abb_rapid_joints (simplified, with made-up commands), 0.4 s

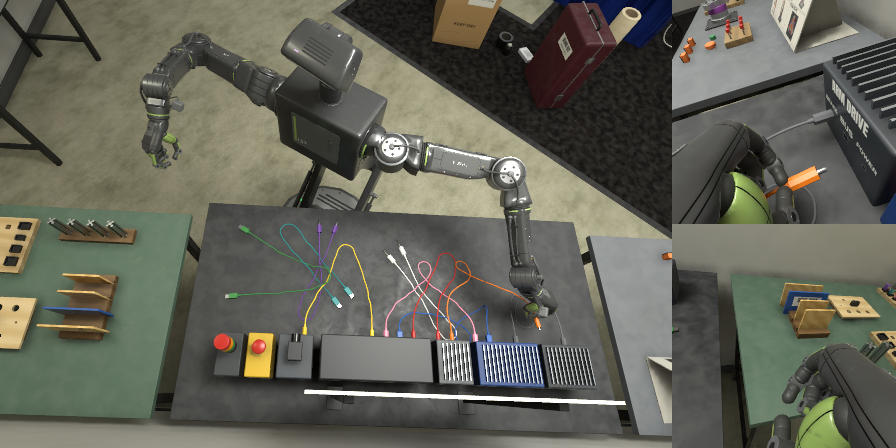R joints -46 74 66 129 91 -69 37, 359 -346 232, 4 38 -93, 100 -7 1, 4, tips 17 33 106, 18 61 108, 6 44 74, -10 40 66, -21 39 59. L joints 72 112 -104 74 58 -47 119, 139 849 69, 32 21 -92, 56 -83 1, 0, tips 17 -38 106, 19 -53 108, 7 -45 63, -10 -43 56, -22 -42 51. Torso joints 410. Base. Camera 677 361 1258, -37 -16 -92, -52 86 6
T_ROB_R: MoveAbsJ [-45.8,74.1,66.4,129.0,90.9,-69.1,37.5], v10, fine, tool0;
T_ROB_R: g_MoveTo 3.9;
T_ROB_R: Set_thumb [17.2,33.3,106.4];
T_ROB_R: Set_index [18.1,60.9,107.9];
T_ROB_R: Set_middle [6.3,43.6,74.1];
T_ROB_R: Set_ring [-9.8,40.1,66.0];
T_ROB_R: Set_little [-21.5,39.2,59.4];
T_ROB_L: MoveAbsJ [71.7,111.6,-104.0,74.0,57.5,-46.7,119.5], v10, fine, tool0;
T_ROB_L: g_MoveTo 0.0;
T_ROB_L: Set_thumb [17.2,-37.6,106.3];
T_ROB_L: Set_index [19.0,-52.6,107.7];
T_ROB_L: Set_middle [6.8,-44.6,62.8];
T_ROB_L: Set_ring [-10.3,-43.3,56.2];
T_ROB_L: Set_little [-22.0,-41.6,50.5];
Set_torso [409.7];
Set_base [0.0,0.0,0.0];

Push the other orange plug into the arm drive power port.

T_ROB_R: MoveAbsJ [-45.8,74.0,66.5,129.0,90.9,-69.2,37.4], v10, fine, tool0;
T_ROB_R: Set_thumb [17.2,33.2,106.4];
T_ROB_R: Set_index [18.0,61.0,108.0];
T_ROB_R: Set_middle [6.2,43.6,74.0];
T_ROB_R: Set_ring [-9.9,40.3,65.5];
T_ROB_R: Set_little [-21.3,39.2,59.5];
T_ROB_L: MoveAbsJ [72.0,106.7,-108.1,67.4,59.6,-43.0,119.8], v80, fine, tool0;
T_ROB_L: Set_thumb [18.4,-46.9,101.1];
T_ROB_L: Set_index [20.7,-44.3,102.7];
T_ROB_L: Set_ring [-10.4,-43.5,55.6];
T_ROB_L: Set_little [-21.6,-41.7,50.3];
Set_base [0.1,0.0,0.0];
